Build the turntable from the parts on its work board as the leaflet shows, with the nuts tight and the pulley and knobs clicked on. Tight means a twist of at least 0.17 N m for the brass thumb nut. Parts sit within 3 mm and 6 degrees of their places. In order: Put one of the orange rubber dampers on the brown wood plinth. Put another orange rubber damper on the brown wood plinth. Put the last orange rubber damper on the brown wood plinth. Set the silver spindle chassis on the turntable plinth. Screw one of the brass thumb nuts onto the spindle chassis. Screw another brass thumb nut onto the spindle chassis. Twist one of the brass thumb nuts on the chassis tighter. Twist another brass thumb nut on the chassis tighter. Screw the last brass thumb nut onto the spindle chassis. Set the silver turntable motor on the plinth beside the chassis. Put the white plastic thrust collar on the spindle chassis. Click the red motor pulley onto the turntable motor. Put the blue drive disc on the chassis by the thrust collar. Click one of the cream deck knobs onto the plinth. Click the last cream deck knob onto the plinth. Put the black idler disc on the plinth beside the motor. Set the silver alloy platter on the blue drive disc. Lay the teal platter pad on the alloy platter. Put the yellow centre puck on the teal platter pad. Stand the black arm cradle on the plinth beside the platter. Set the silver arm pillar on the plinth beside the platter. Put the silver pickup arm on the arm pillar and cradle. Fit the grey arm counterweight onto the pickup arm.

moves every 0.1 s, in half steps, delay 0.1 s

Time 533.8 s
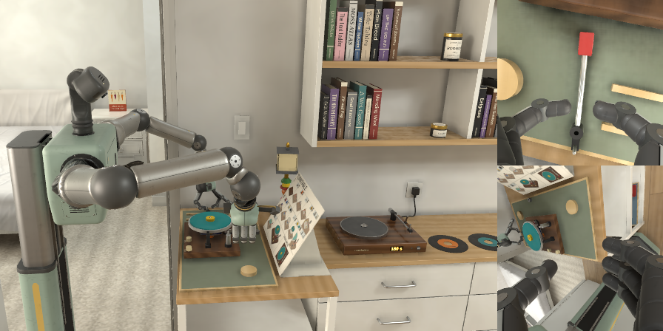C518 R502654570499579561502561421050t500465645i523533647m500533647r477533646e430596497 L461724762516596479404510475020t500522629i523398630m500483630r477397629e382623769

Lt500499499i500500499m500504499r500501501
L499496498i500499499m500500501r500500499
L499496496t500499499m500501499r500500499
Lt500498500m500498500
Li500497497r500498498
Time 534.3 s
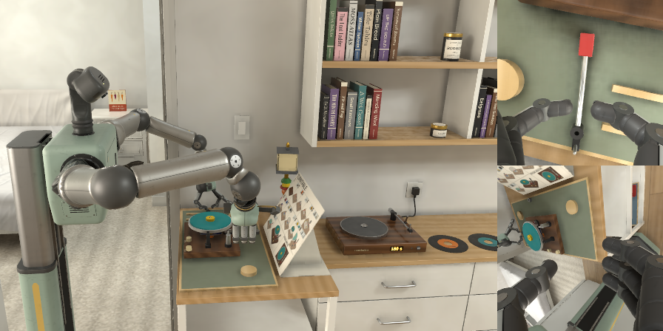C518 R502654570499579561502561421050t500465645i523533647m500533647r477533646e430596497 L461724762516596479404511475017t500520629i523400631m500485631r477400631e382622769

Lr500498498
hold
L500508500i500497497
L501526502r500498498
L501536502
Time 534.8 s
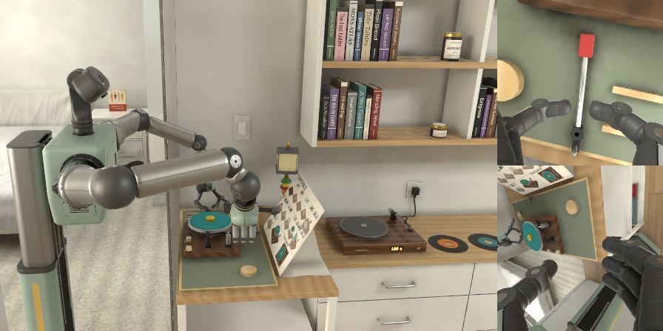C518 R502654570499579561502561421050t500465645i523533647m500533647r477533646e430596497 L461725762516596479404511475017t500518629i523400631m500483630r477402633e383623769

L500532500
L500520500r500498498
L499508498
Lr500496497
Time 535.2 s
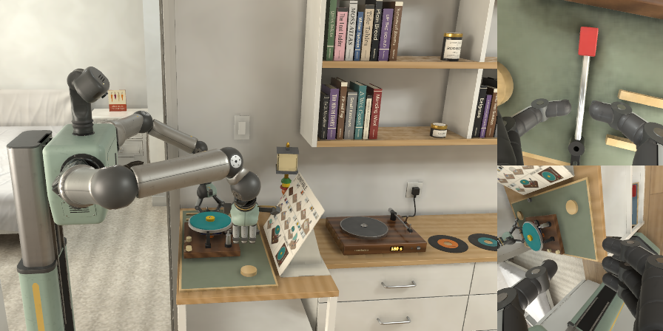C518 R502654570499579561502561421050t500465645i523533647m500533647r477533646e430596497 L462732762516596479404510475017t500518629i523400631m500483630r477404635e385625768

hold
hold
L497510500r500496497
L498522501r500496496
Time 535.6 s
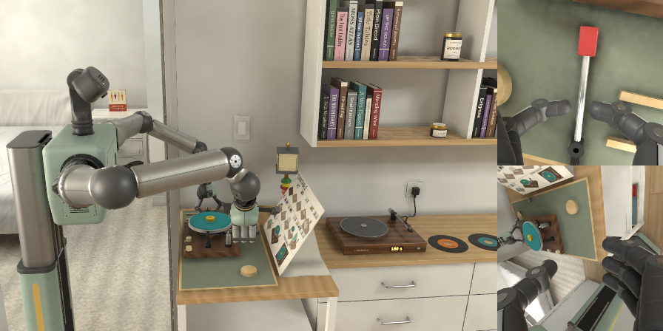C518 R502654570499579561502561421050t500465645i523533647m500533647r477533646e430596497 L462732762516596479404511475017t500518629i523400631m500483630r477401633e385625768

L498520501r500497497
L500508500
L499504498
Lt500500501
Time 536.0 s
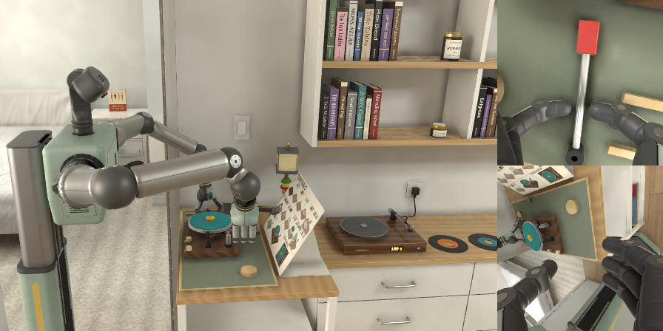C518 R502654570499579561502561421050t500465645i523533647m500533647r477533646e430596497 L462735762516597479404510475017t500518628i523400631m500483630r477398629e387626768

hold
Li500497498m500501500
Lt500496501m500505500
hold
Lm500505500
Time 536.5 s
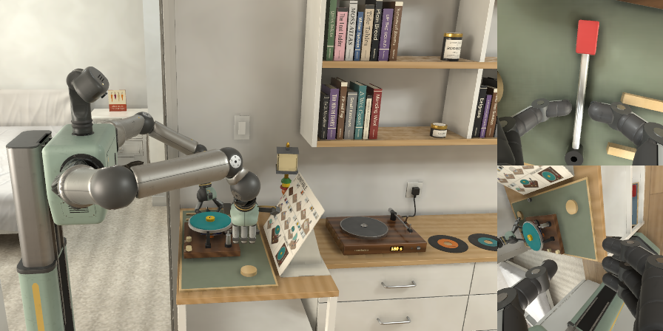C518 R502654570499579561502561421050t500465645i523533647m500533647r477533646e430596497 L462736762516597479404510475015t500517628i523399630m500485630r477398629e387626768

L502502499t500497501m500505500
Lt500497501m500505500
Lm500499500
Lt500497501m500498500
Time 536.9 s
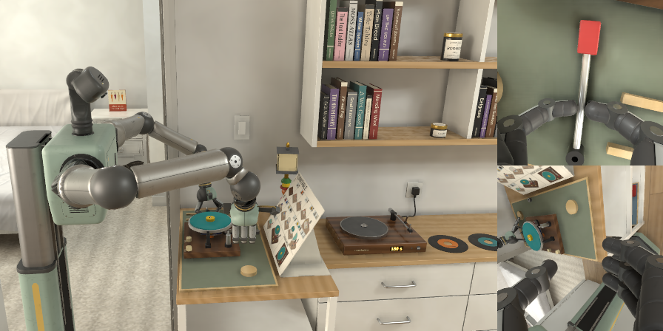C518 R502654570499579561502561421050t500465645i523533647m500533647r477533646e430596497 L462736762516597479404510475006t500514628i523397629m500490631r477398629e387626768

Lt500499499i500501501m500505497r500501501
Lt500494496i500505504m500514492r500505504
Lt500489493i500506505m500521486r500506505
Lt500488492i500506505m500520486r500506505
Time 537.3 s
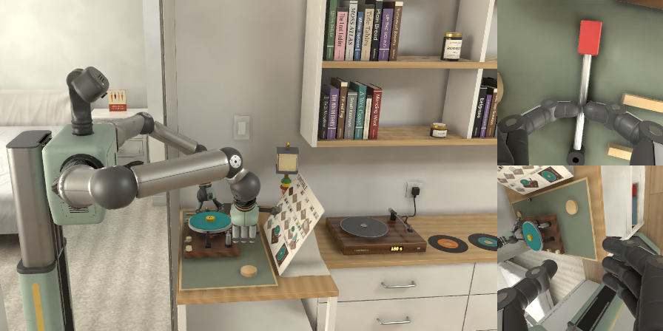C518 R502654570499579561502561421050t500465645i523533647m500533647r477533646e430596497 L462736762516597479404510475001t500512627i523400631m500493629r477400631e387626768

Lt500488493i500506505m500519487r500506505
Li500506505r500506505
Lt500488493i500506505r500507505
Li500506505r500507504
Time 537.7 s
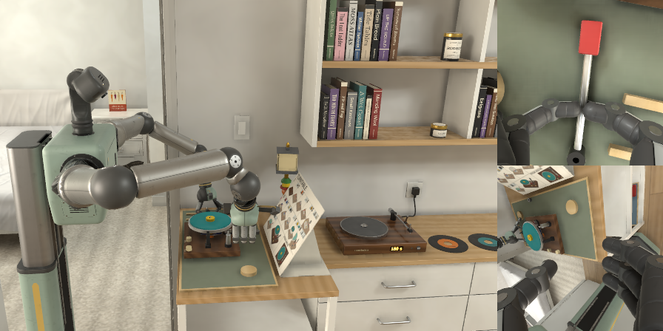C518 R502654570499579561502561421050t500465645i523533647m500533647r477533646e430596497 L462736762516596479404511475001t500512627i523404634m500493629r477406637e387626768

hold
L496498498i500507505m500520486r500507504
L496478498
L497452500r500507504
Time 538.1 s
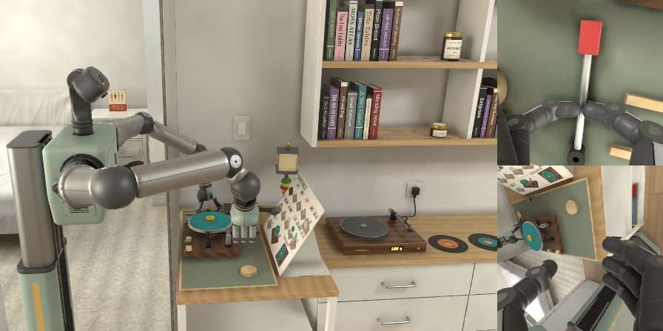C518 R502654570499579561502561421050t500465645i523533647m500533647r477533646e430596497 L462735762517596479404511475001t500512627i523407637m500493629r477411639e386626768

L500420497t500489493m500518488r500507504
L500396487498502501500t500491495i500502501m500515491r500507504e481472505
L503390459500508500500t500492495m500513492r500507503e487472500
L505404432500518500500t500491494i500501501m500515490r500504502e502474499
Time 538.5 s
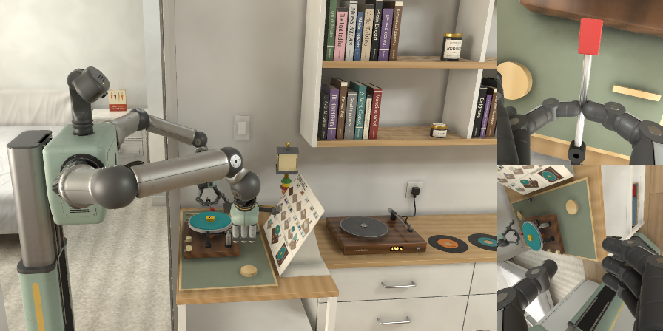C518 R502654570499579561502561421050t500465645i523533647m500533647r477533646e430596497 L463717760516596479404511476001t500512628i523412641m500494630r477419644e382622769

L509440408500542503500t500489493i500503502m500517488
L515470391500564503500t500488492i500503501m500519486
L518490388500572500500i500501500
L518492391500574500500t500491494i500501500m500515489r500501500e584478474
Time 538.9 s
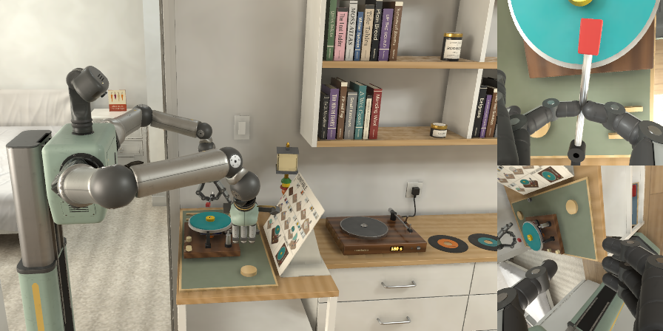C518 R502654570499579561502561421050t500465645i523533647m500533647r477533646e430596497 L465706740507597475401511511001t500512628i523416642m500494630r477422645e387617768

L515496391498576501500t500494497i500505502m500510494r500502501e595472462
L515498391498576501500t500495497m500508495
L513498388500574500500t500494497i500505502m500509494
L510496384499576498500t500493495i500504502m500512492r500499499
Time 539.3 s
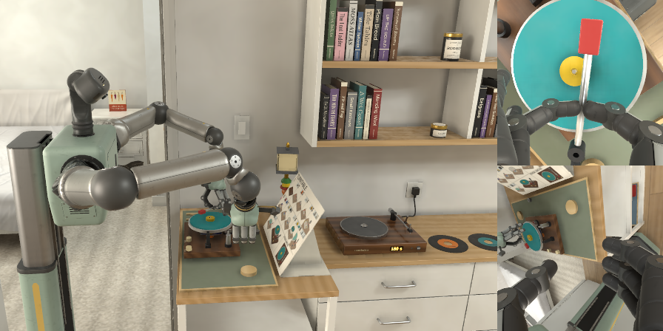C518 R502654570499579561502561421050t500465645i523533647m500533647r477533646e430597497 L469706716492597475423510563001t500512628i523419644m500493630r477424646e406612761

L510498387499576498500t500493496m500511493r500500499
L512500390500572500500t500494497m500510494r500499499
L513502392498562501500t500493496m500512493e591484412
L512502403498548501500t500491495m500514491
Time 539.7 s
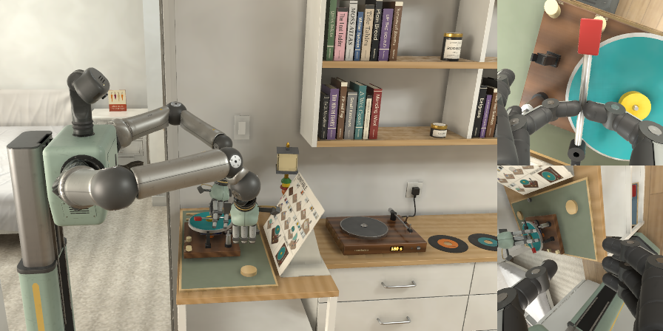C518 R502654570499579561502561421050t500465645i523533647m500533647r477533646e430596497 L471706692480596483468510594001t500512628i523423645m500493630r477424645e426609746

L507500428500528500500t500492495m500513491
L500498452499512498500t500495497i500501500m500509495r500501500
L498496478r500500501
hold
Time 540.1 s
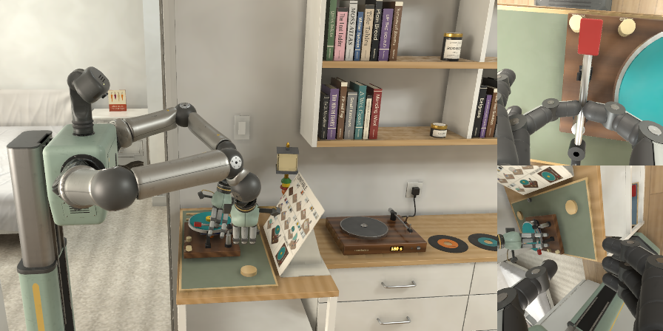C518 R502655570499579561502561421050t500465645i523533647m500533647r477533646e430596497 L473706677477596486486511598001t500512628i523423646m500493630r477424645e437608733

L498500501i500499500r500499500
hold
hold
hold
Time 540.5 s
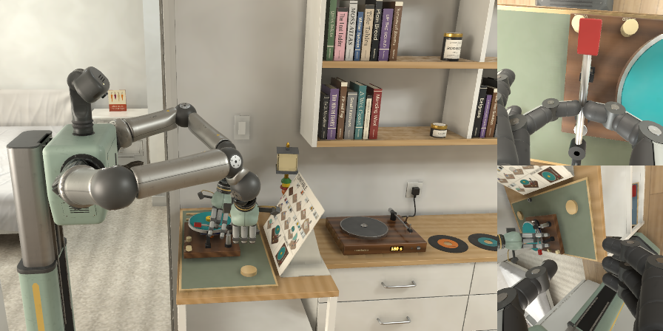C518 R502654570499579561502561421050t500465645i523533647m500533647r477533646e430596497 L473706677477596486486511598001t500512628i523423645m500493630r477423646e438608733

L495498504
L497498505
hold
hold
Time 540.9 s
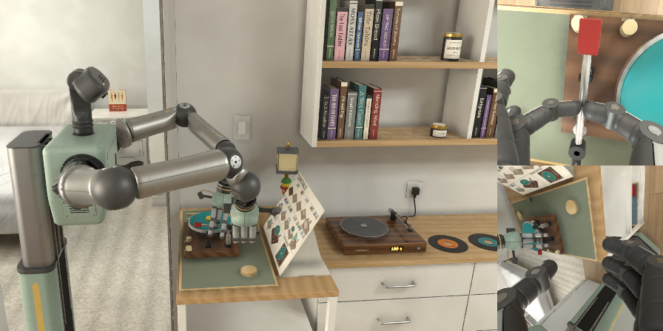C518 R502654570499579561502561421050t500465645i523533647m500533647r477533646e429596497 L473706677477596486486511598001t500512628i523423646m500493630r477423645e437608733

hold
L493506501501500494500
L490510500501500489500
L491510502500500487500
L494508502499500486500
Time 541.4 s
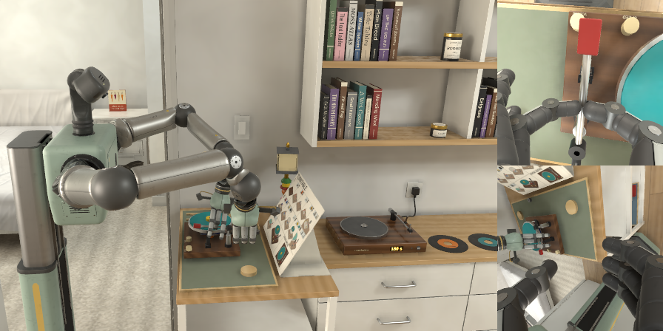C518 R502654570499579561502561421050t500465645i523533647m500533647r477533646e430596497 L472708677481597486486511598001t500512628i523423646m500493630r477423645e436608735

L496508501498500488500
L497506500499500493500
L497502500
hold
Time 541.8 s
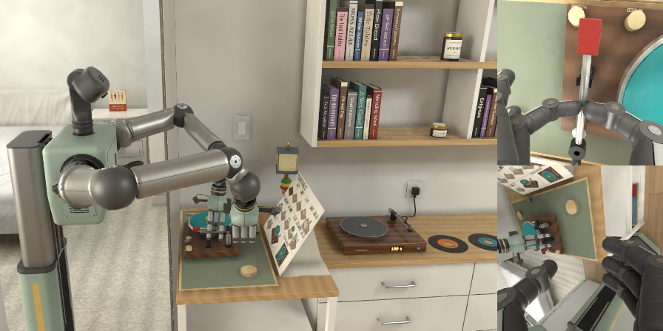C518 R502654570499579561502561421050t500465645i523533647m500533647r477533646e430596497 L472709677489598486487513598001t500512628i523423646m500493630r477423645e434609738

hold
L498498501
L498500501
L498502501
L498504501
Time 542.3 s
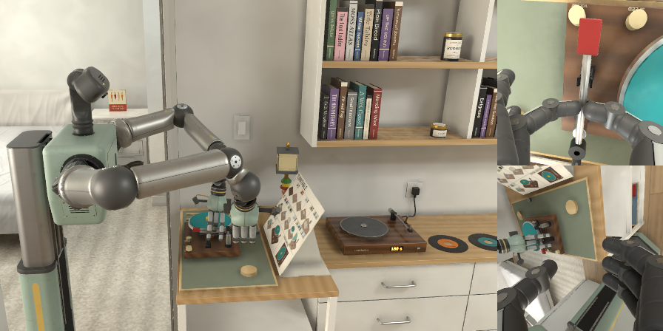C518 R502654570499579561502561421050t500465645i523533647m500533647r477533646e430596497 L472710677489598486487513598001t500512628i523423646m500493630r477423645e434610738

hold
L497500500
L497502500
hold
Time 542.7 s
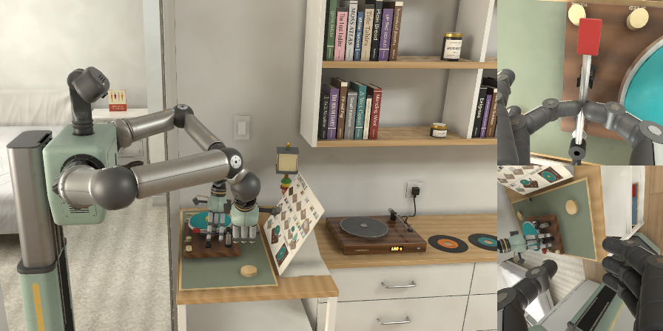C518 R502654570499579561502561421050t500465645i523533647m500533647r477533646e430596497 L472710677489598486487513598001t500512628i523423646m500493630r477423645e434610738

L498502501
L498502501
L497502502
hold
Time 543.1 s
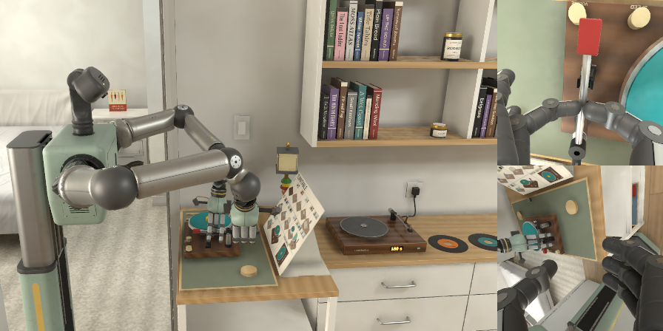C518 R502654570499579561502561421050t500465645i523533647m500533647r477533646e430596497 L472711677489598486487513598001t500512628i523423646m500493630r477423645e434610738

hold
hold
L498502501
L498506501
L498508501
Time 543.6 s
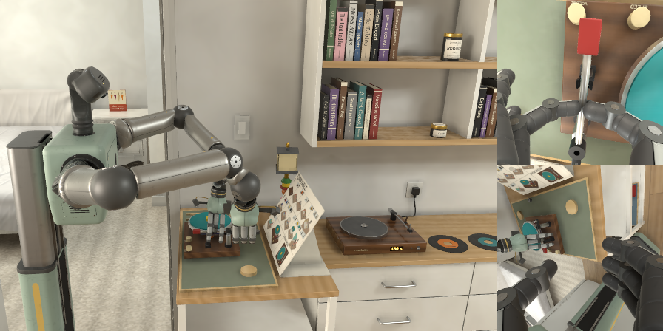C518 R502654570499579561502561421050t500465645i523533647m500533647r477533646e430596497 L472712677489598486487513598001t500512628i523423646m500493630r477423645e434611738

L497510502
L497508502
L498504501t500496498m500507495
L498500501t500499499m500503498
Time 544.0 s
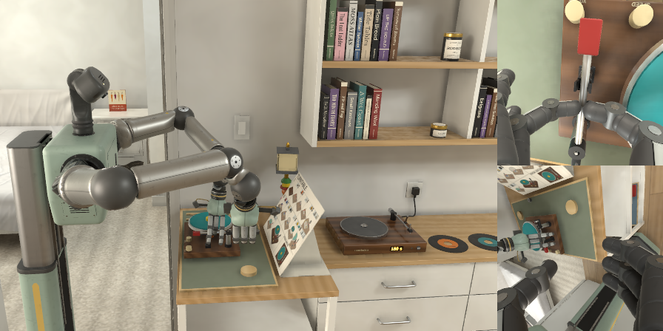C518 R502654570499579561502561421050t500465645i523533647m500533647r477533646e430596497 L472714677489598486487513598001t500512628i523423646m500493630r477423645e435612738

Lt500501500m500499500
hold
Lt500501500m500499500
Lt500501500m500499500
Lt500504500m500497500
Lt500507500i500492496m500491500r500492496
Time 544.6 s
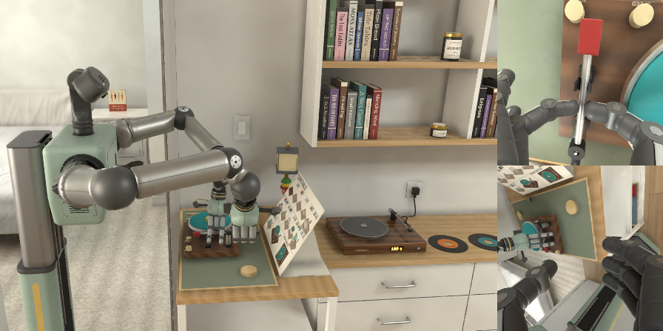C518 R502654570499579561502561421050t500465645i523533647m500533647r477533646e430596497 L472714677489598486487513598004t500514628i523423646m500491631r477423645e435612738

Li500486492m500492500r500486492
Lt500503501i500486492m500495500r500481488
Lt500500501i500487491r500485490
Li500488491r500489492
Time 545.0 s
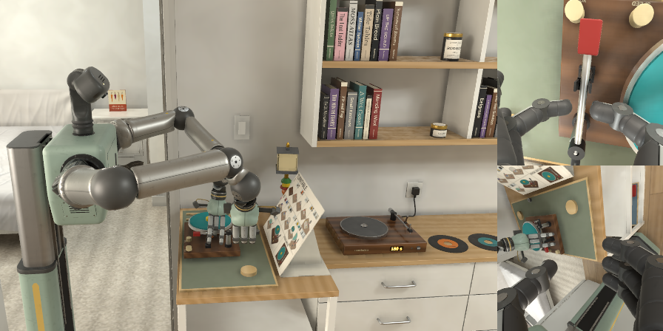C518 R502654570499579561502561421050t500465645i523533647m500533647r477533646e430596497 L472714677489598486487513598018t500519628i523411639m500484631r477410639e435612738

Li500490492r500493495
Lr500496496
hold
Li500498499r500499499
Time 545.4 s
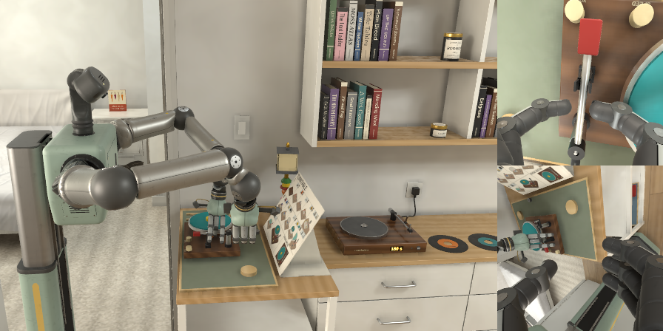C518 R502654570499579561502561421050t500465645i523533647m500533647r477533646e430596497 L472714677489598486487513598017t500519629i523399630m500484631r477399630e435612738

hold
L498494501
L497474502e497478500
L496452501e493468503
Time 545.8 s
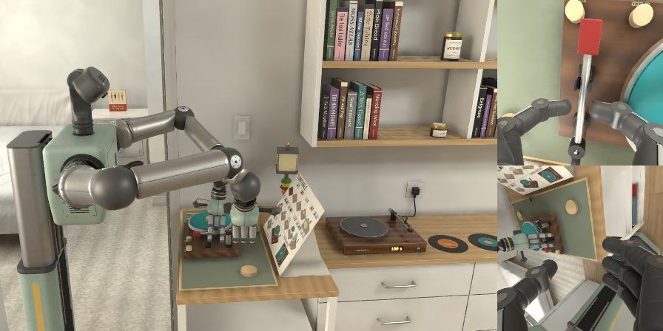C518 R502654570499579561502561421050t500465645i523533647m500533647r477533646e430596497 L472713677489598486487513598017t500519629i523397629m500484631r477398629e435612738

L497440500
L497444500
L498466501
hold
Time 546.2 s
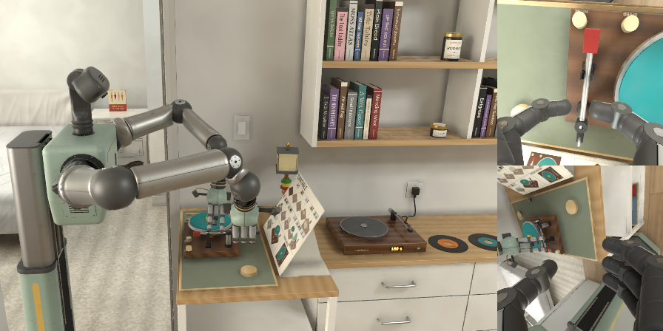C518 R502654570499579561502561421050t500465645i523533647m500533647r477533646e430596497 L472702677489598486487513598017t500519629i523397629m500484631r477398629e433605739

L498498501
hold
hold
Lt500506506m500493506
Lt500521515m500476515
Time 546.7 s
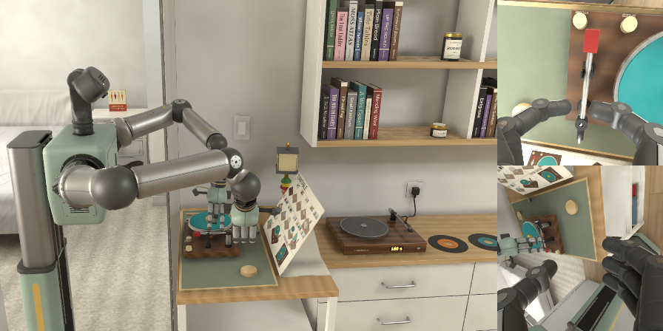C518 R502654570499579561502561421050t500465645i523533647m500533647r477533646e430596497 L472701677489598486487513598017t500519629i523397629m500484631r477398629e432605739

Lt500543518m500456517
Lt500546511m500451509
Lt500539502
Lm500483497
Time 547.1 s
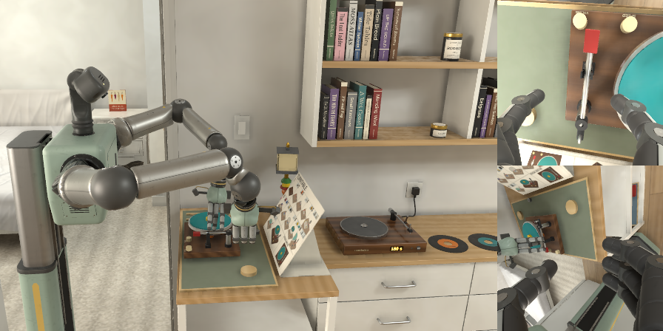C518 R502654570499579561502561421050t500465645i523533647m500533647r477533646e430596497 L472701677489598486487513598092t500553648i523397629m500443649r477398629e432605739

Lt500511497
hold
L501498504t500500499m500502500
L515500519t500496499m500506500
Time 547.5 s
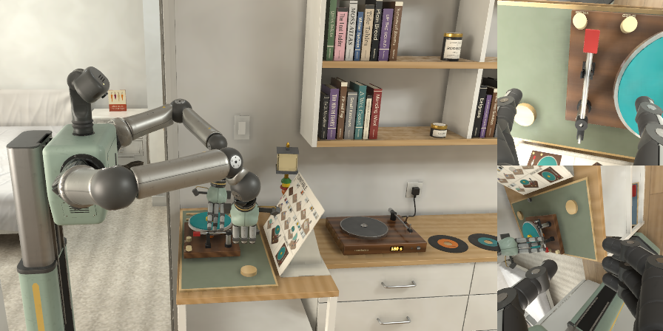C518 R502654570499579561502561421050t500465645i523533647m500533647r477533646e430596497 L472701677489598486487513598126t500574645i523397629m500426646r477398629e432605739

L532500536t500493499m500509500
L550500560503498498500t500491500m500510500
L565500578503498495500t500490500m500510500
L573502585505498493500t500491500m500510500e508496488
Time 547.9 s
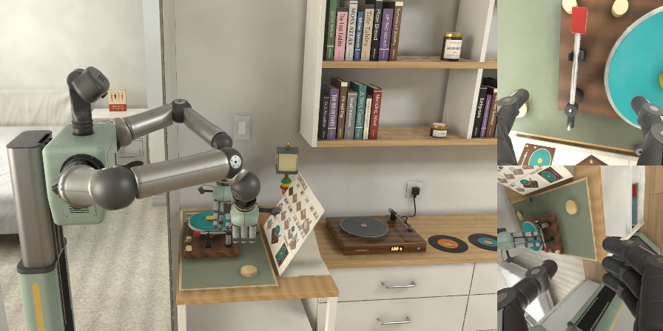C518 R502654570499579561502561421050t500465645i523533647m500533647r477533646e430596497 L479701684490599486487512598113t500567645i523397629m500436647r477398629e432605739

L573504582505496493500t500493500m500511500e515496480
L573498582507496492500t500494500m500511500
L571494582507496492500t500494500m500512500
L569496583507496492500t500493500m500512500
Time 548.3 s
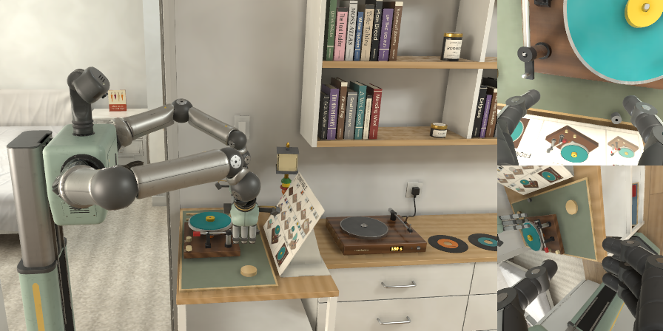C518 R502654570499579561502561421050t500465645i523533647m500533647r477533646e430596497 L495702703494599489485510598092t500558645i523397629m500449647r477398629e434604737

L566502583507496492500t500492499m500512500
L562518574507496492500t500491500m500512500
L552536558505496493500t500491500m500512500
L531560532t500491500m500512500
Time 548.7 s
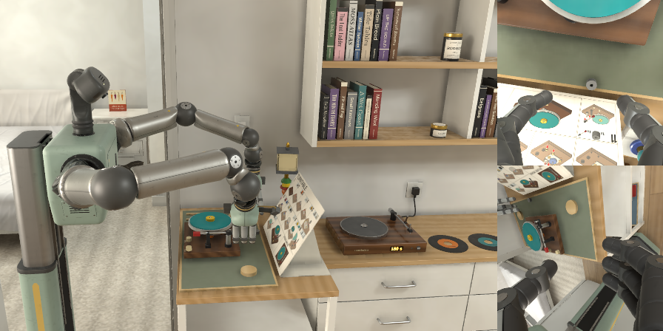C518 R502654570499579561502561421050t500465645i523533647m500533647r477533646e429596497 L510703720499600493482506598070t500551645i523397629m500463647r477398629e439607730

L511576507503500498500t500491500m500511500
L499568498t500491500m500505500
L497546500t500490500m500504500
L496522501t500489500
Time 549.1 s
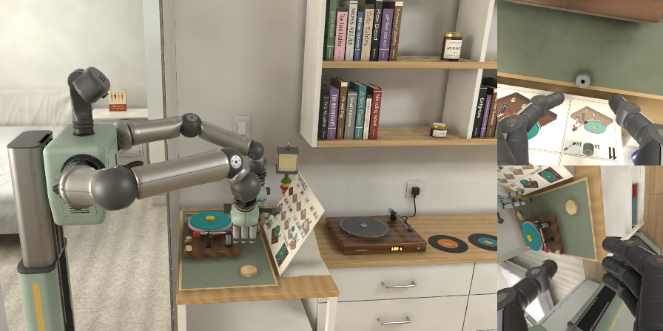C518 R502654570499579561502561421050t500465645i523533647m500533647r477533646e429596497 L515717724500600495482505598048t500541645i523397629m500475647r477398629e444617726

L497506500t500488500
Lt500498500m500502500
Lt500494498i500501501m500512497r500502502
Lt500498500i500500499m500501500r500499500
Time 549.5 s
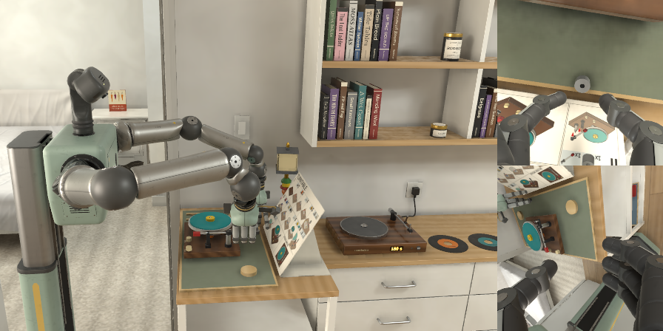C518 R502654570499579561502561421050t500465645i523533647m500533647r477533646e429596497 L515720724501600495482505598035t500530645i523397629m500477647r477398629e444619725

Lt500495500m500498501
L498508501t500496500m500494501
L501528502t500496500i500498498
L501542502i500498498
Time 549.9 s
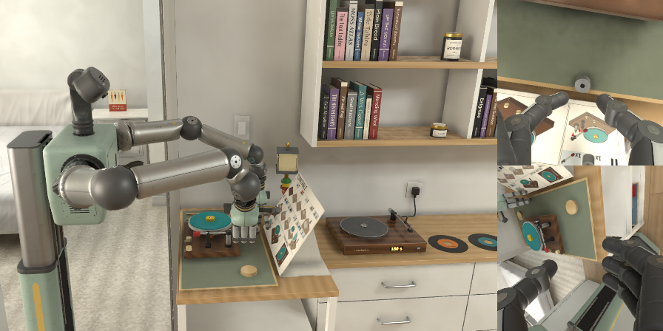C518 R502654570499579561502561421050t500465645i523533647m500533647r477533646e429596497 L515721724501600495482505598030t500527645i523401632m500479647r477398630e444620725

L500542503
L497532502
L493522501i500498498
L494510499
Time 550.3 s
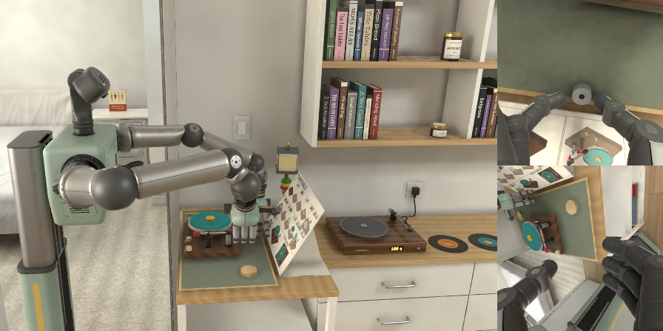C518 R502654570499579561502561421050t500465645i523533647m500533647r477533646e429596497 L516730724501600495482505598029t500524645i523402633m500477646r477399630e446626722

L496506501
Li500498498
hold
Li500497497
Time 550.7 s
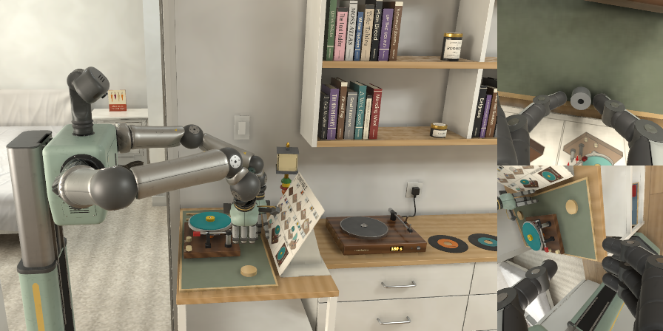C518 R502654570499579561502561421050t500465645i523533647m500533647r477533646e429596497 L516731724501600496482505598029t500524645i523404635m500477646r477399630e446627722

Lt500497500i500493494m500503500
Lt500496500m500504500
Lm500504500
Lt500496500m500504500
